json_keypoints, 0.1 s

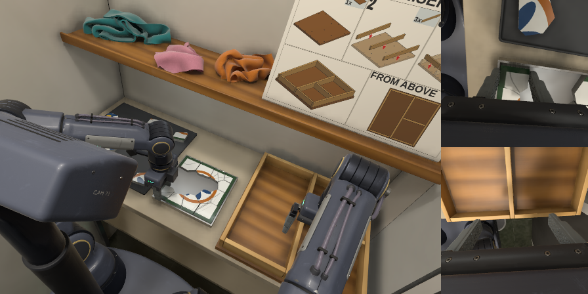R 279 -362 173, 0 0 -100, 0 -100 0, 110. L 317 67 28, 0 0 -100, 100 5 0, 48. Base. Camera -87 -225 717, 68 21 -70, 41 -91 12
{"right": {"points": [278.7, -362.0, 292.8, 278.6, -296.9, 172.8, 278.4, -426.9, 172.7]}, "left": {"points": [316.7, 66.0, 148.0, 350.7, 68.3, 28.0, 282.7, 64.8, 28.0]}, "base": [0.0, 0.0, 0.000]}

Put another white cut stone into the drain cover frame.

{"right": {"points": [278.5, -361.9, 292.8, 278.5, -296.9, 172.8, 278.4, -426.9, 172.8]}, "left": {"points": [316.6, 66.1, 148.1, 358.1, 68.7, 28.1, 275.3, 64.5, 28.1]}}
